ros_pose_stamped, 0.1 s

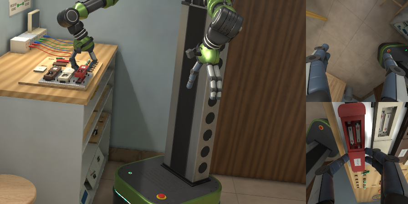R 469 -130 863, -9 -14 -99, 77 -64 2, 33, tips 0 -25 145, 12 24 146, -12 24 146. L 440 592 986, 10 7 -99, -16 -98 -9, 126, tips 0 75 145, 12 -74 147, -12 -74 147. Base. Camera 1445 1580 1413, -60 -73 -33, -79 60 10
right_pose: {position: {x: 0.4692, y: -0.1299, z: 0.8632}, orientation: {x: 0.902, y: 0.423, z: -0.069, w: 0.045}}
right_gripper: {position: 0.0325}
right_thumb: {thumb_x: 0.0000, thumb_y: -0.0252, thumb_z: 0.1448}
right_index: {index_x: 0.0115, index_y: 0.0244, index_z: 0.1460}
right_middle: {middle_x: -0.0115, middle_y: 0.0244, middle_z: 0.1461}
left_pose: {position: {x: 0.4397, y: 0.5919, z: 0.9857}, orientation: {x: -0.995, y: 0.082, z: -0.047, w: 0.039}}
left_gripper: {position: 0.1261}
left_thumb: {thumb_x: 0.0000, thumb_y: 0.0752, thumb_z: 0.1454}
left_index: {index_x: 0.0115, index_y: -0.0741, index_z: 0.1465}
left_middle: {middle_x: -0.0115, middle_y: -0.0741, middle_z: 0.1465}
base: {forward: 0.0000, left: 0.0000, turn_left: 0.000}

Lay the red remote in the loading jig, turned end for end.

right_pose: {position: {x: 0.4713, y: -0.1263, z: 0.8576}, orientation: {x: 0.902, y: 0.423, z: -0.078, w: 0.040}}
right_gripper: {position: 0.0178}
right_thumb: {thumb_x: 0.0000, thumb_y: -0.0101, thumb_z: 0.1397}
right_index: {index_x: 0.0115, index_y: 0.0108, index_z: 0.1414}
right_middle: {middle_x: -0.0115, middle_y: 0.0115, middle_z: 0.1425}
left_pose: {position: {x: 0.4397, y: 0.5919, z: 0.9856}, orientation: {x: -0.995, y: 0.082, z: -0.047, w: 0.039}}
base: {forward: 0.0001, left: 0.0001, turn_left: 0.000}
